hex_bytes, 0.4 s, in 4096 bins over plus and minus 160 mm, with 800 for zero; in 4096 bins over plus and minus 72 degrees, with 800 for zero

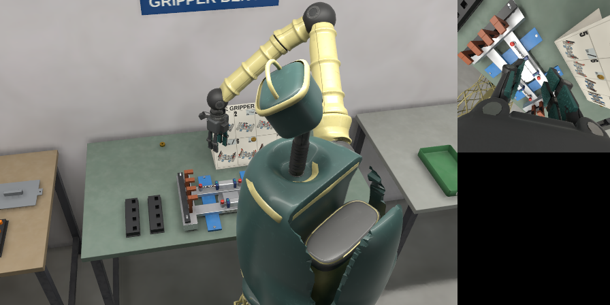R -27 1306 1454, 0 100 -1, 67 1 74, 44. Base. Camera 1568, 1 68 73, 100 -2 0

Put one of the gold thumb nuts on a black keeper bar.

953D606DA80A7F060A9BE800800800
